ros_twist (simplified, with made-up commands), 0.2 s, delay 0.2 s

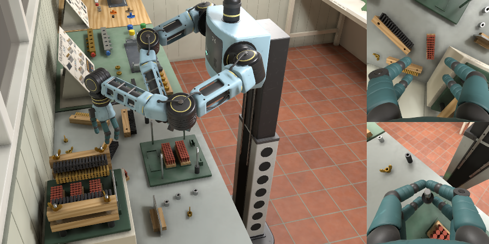R 223 -36 97, -52 -49 -70, -69 72 0, 0, tips 19 -9 128, 19 4 126, -19 15 130, -19 -15 130. L 558 134 239, 0 0 -100, -40 92 0, 57, tips 19 37 131, 19 -36 131, -19 -37 131, -19 37 131. Base. Camera 564 1303 1115, -20 -78 -59, -97 25 -1

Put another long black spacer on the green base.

right_twist: {linear: {x: 0.001, y: 0.001, z: -0.030}, angular: {x: 0.00, y: 0.00, z: 0.00}}
right_gripper: {position: 0.000}
right_thumb: {thumb_x: 0.000, thumb_y: 0.000, thumb_z: 0.005}
right_index: {index_x: 0.000, index_y: 0.004, index_z: 0.006}
right_middle: {middle_x: 0.000, middle_y: 0.005, middle_z: 0.005}
right_ring: {ring_x: 0.000, ring_y: -0.009, ring_z: 0.005}
left_twist: {linear: {x: 0.000, y: 0.000, z: 0.000}, angular: {x: 0.00, y: 0.00, z: 0.00}}
left_gripper: {position: 0.057}
left_thumb: {thumb_x: 0.000, thumb_y: 0.000, thumb_z: 0.000}
left_index: {index_x: 0.000, index_y: 0.000, index_z: 0.000}
left_middle: {middle_x: 0.000, middle_y: 0.000, middle_z: 0.000}
left_ring: {ring_x: 0.000, ring_y: 0.000, ring_z: 0.000}
cmd_vel: {linear: {x: 0.000, y: 0.000}, angular: {z: 0.00}}
